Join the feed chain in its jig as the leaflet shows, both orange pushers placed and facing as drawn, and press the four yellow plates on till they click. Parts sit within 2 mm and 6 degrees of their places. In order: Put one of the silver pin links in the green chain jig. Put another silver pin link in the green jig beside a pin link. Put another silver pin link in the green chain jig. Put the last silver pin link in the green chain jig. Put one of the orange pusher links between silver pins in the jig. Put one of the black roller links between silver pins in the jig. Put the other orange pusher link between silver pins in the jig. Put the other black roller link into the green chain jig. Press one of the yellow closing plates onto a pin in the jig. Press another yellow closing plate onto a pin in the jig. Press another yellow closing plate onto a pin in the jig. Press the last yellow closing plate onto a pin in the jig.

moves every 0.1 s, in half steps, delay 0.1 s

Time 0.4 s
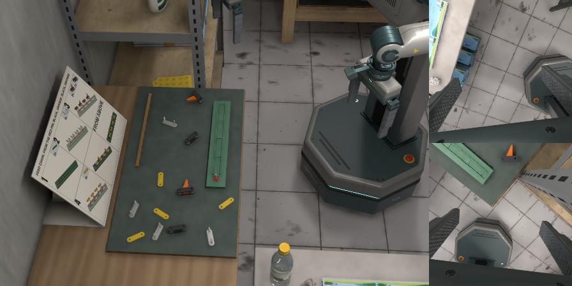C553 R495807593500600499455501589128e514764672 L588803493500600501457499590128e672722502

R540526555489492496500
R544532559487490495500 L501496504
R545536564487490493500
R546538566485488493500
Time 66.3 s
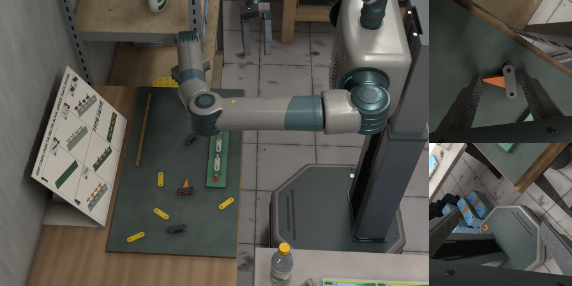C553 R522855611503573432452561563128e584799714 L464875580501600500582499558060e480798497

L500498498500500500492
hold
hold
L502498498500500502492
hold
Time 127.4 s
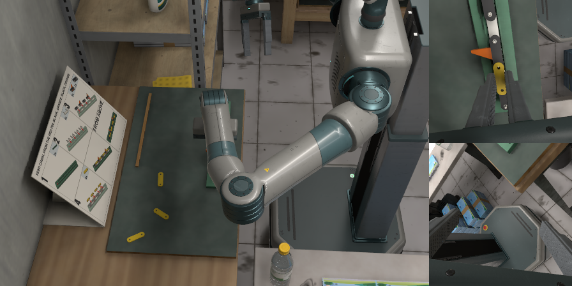C553 R522855611503573432452561563128e584799714 L484865507501600500600499490015e500791424

L502502498
L502502498
L502502498
L500502498
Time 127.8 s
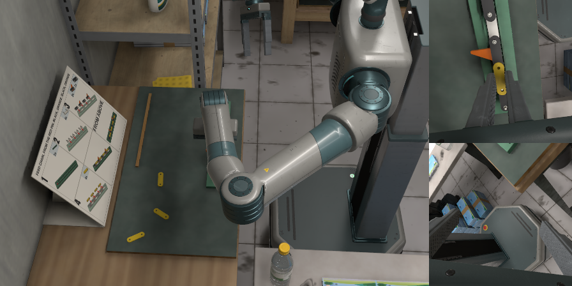C553 R522855611503573432452561563128e584799714 L484866507501600500600499490015e500792424

L500502498
hold
hold
L502498498500498502500
hold
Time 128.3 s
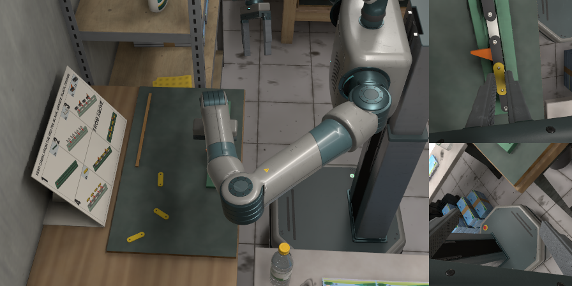C553 R522855611503573432452561563128e584799714 L484866507501600500600499490015e500792424

hold
hold
L502500500
L502502500
L502506500
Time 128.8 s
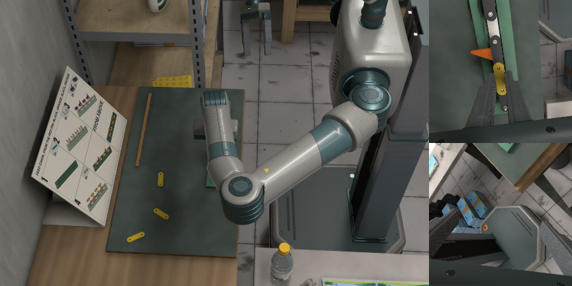C553 R522855611503573432452561563128e584799714 L484866507500600500600500491015e500792424

L502506498
L502506498
L502508498
L502510498
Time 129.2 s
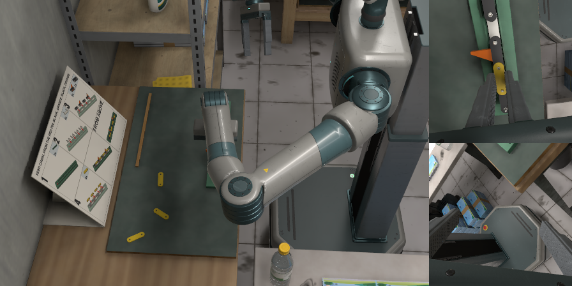C553 R522854611503573432452561563128e584799714 L484867507500600500600500491015e500793424

L502510500
hold
hold
L502514500
L502516500
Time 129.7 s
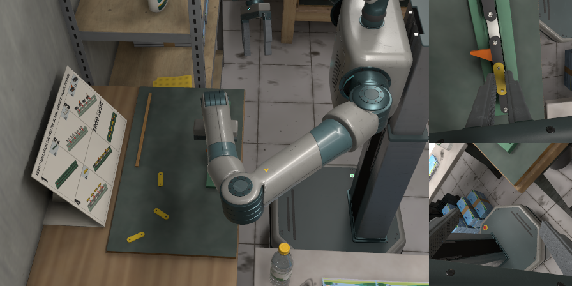C553 R522855611503573432452561563128e583799714 L484867507500600499600500491015e500793424

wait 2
L502512498
L502508498
L502504498
L504502499
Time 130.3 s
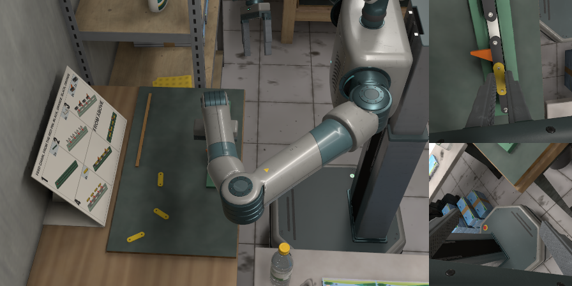C553 R522855611503573432452561563128e583799714 L484867507500600499600500491015e500793424

L504500499
L504498499
hold
hold
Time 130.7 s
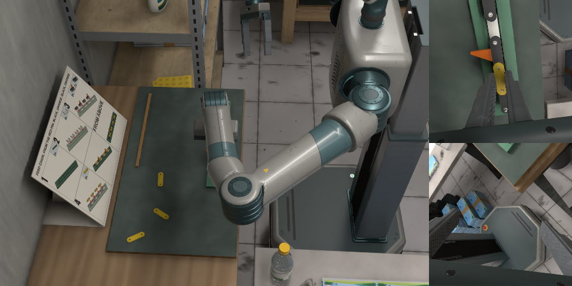C553 R522855611503573432452561563128e584799714 L484867507500600499600500491015e500793424

L502496498
L502494498
hold
L500494498
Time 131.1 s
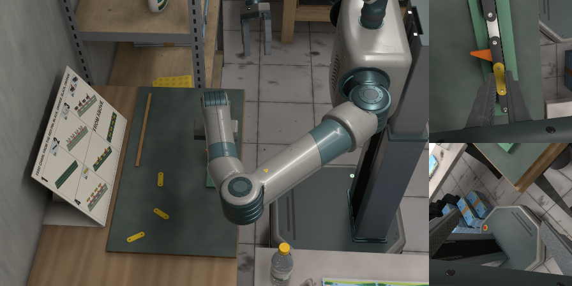C553 R522854611503573432452561563128e584799714 L484867507500600500600500491015e500793424

hold
hold
hold
L502500498
L502502498
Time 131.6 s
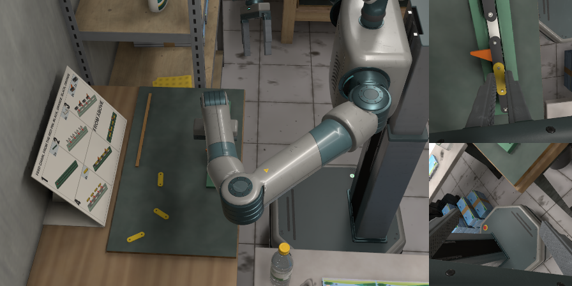C553 R522854611503573432452561563128e584799714 L484866507500600500600500491015e500793424

hold
L504502499
hold
hold
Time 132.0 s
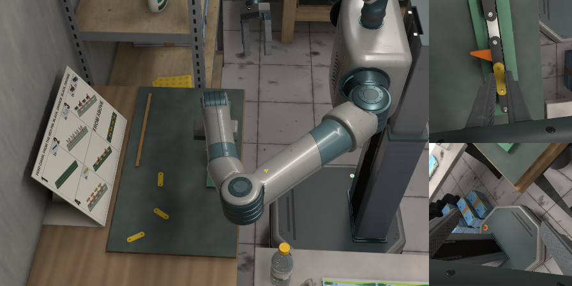C553 R522855611503573432452561563128e584799714 L484867507500600500600500491015e500793424

hold
L502500498500500498517
hold
hold
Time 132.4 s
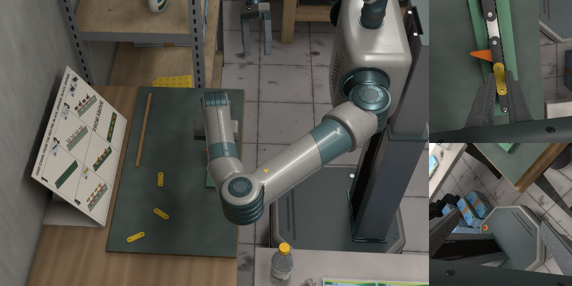C553 R522855611503573432452561563128e584799714 L484867507500600500600500491031e500793424

hold
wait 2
L500490498e498488502
L499480496
L492466488
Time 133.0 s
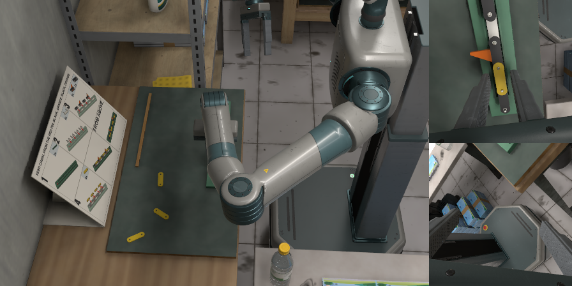C553 R522855611503573432452561563128e584799714 L484867507501600500600499491032e500793424

L484458479500502500500
L463468458500508500500
L444482442500516500500
L432494428500526500500
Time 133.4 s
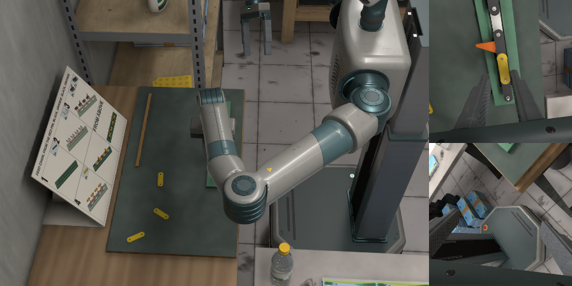C553 R522854611503573432452561563128e584800714 L480861503501600500599499488032e503789420

L429500423500534500500
L428500421500538502500e526500468
L426500420500540502500e521498478
L423498422500540502500e518494481
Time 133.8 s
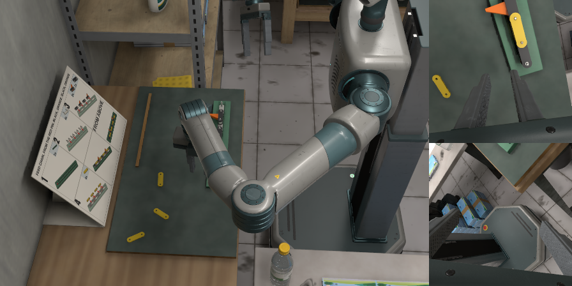C553 R522854611503573432452561563128e584799714 L467861490501600500595499469032e508789415

L425500422500540502500
L425498422500540502500
L425498422500542502500
L422500420500542502500
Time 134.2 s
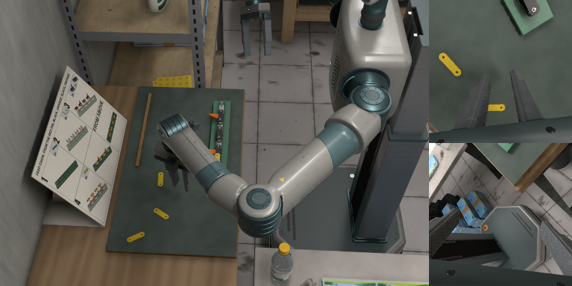C553 R522855611503573432453561563128e584799714 L455861478501600500586499450032e509788413

L420500419500540502500
L421498424500540502500
L425494426500540502500
L425494426500542502500
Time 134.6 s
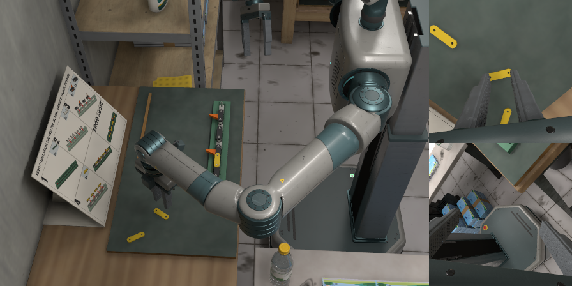C553 R522855611503573432452561563128e584799714 L441861464501600500572499430032e509789413

L425498422500542502500e477498524
L427508423500540502500e472500529
L432518430497536504500
L452534452497526504500
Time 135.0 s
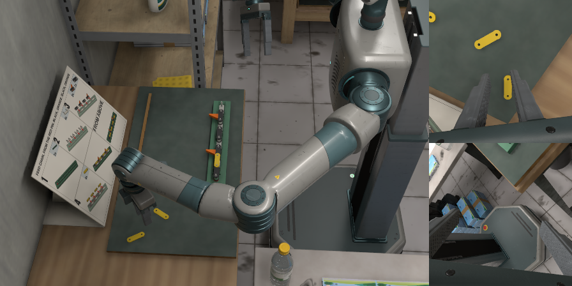C553 R522854611503573432452561563128e584799714 L428861451501600501552500415032e506789417

L476546475
L494546491
L502534498
L502518498
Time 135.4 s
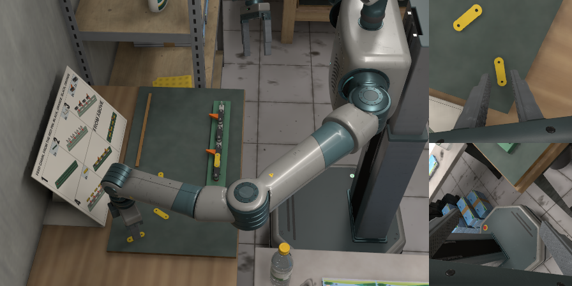C553 R522855611503573432452561563128e584799714 L422869445501600500542500409032e503793420

L502506500
hold
hold
hold
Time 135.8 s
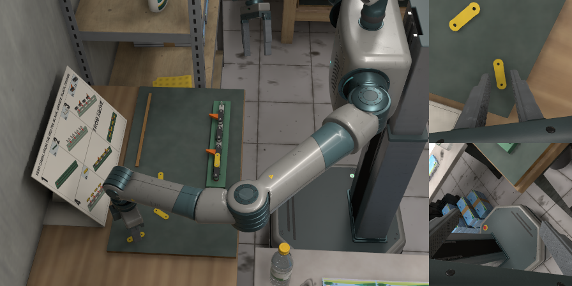C553 R522855611503573432452561563128e584799714 L422870445500600499542500409032e503794420

L504506501
L504512501
L504518501
L502518500
L502516500
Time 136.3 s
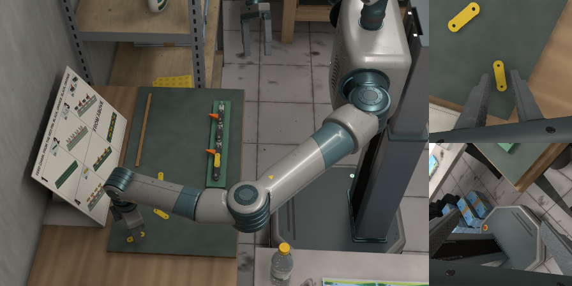C553 R522855611503573432452561563128e584799714 L422872445500600499542500409032e503795420

L502512500
L502508500
L500504500
L500502500
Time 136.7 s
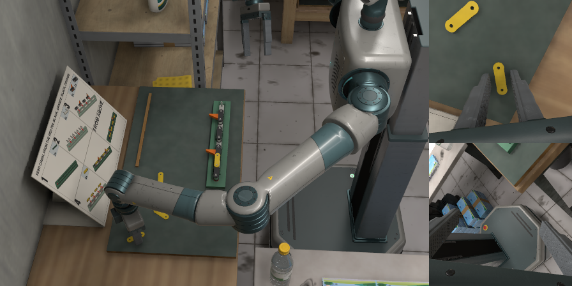C553 R522855611503573432452561563128e584799714 L422875445500600500542500409032e503796420

hold
hold
hold
L502498498500500500468
hold
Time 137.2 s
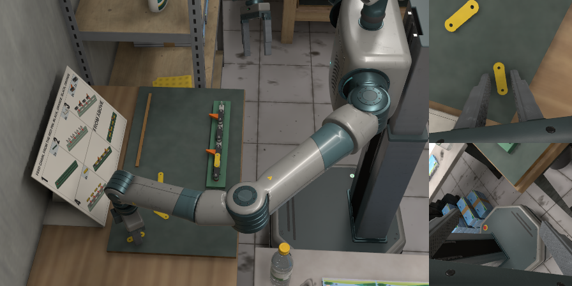C553 R522855611503573432452561563128e584799714 L422875445500600500542500409032e503796420

hold
hold
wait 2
L502492500
L502484500
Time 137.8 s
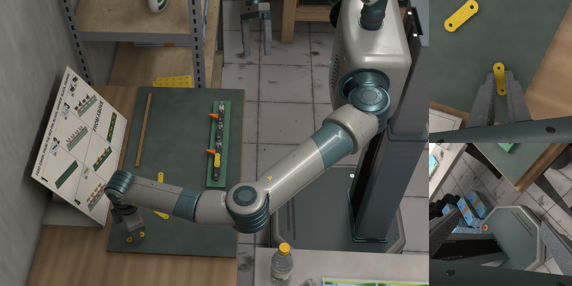C553 R522855611503573432452561563128e584799714 L422875445500600500542500409015e503796420

L500466498
L502448498
L507428505500496500500e500466498
L515422515500488500500e501458494
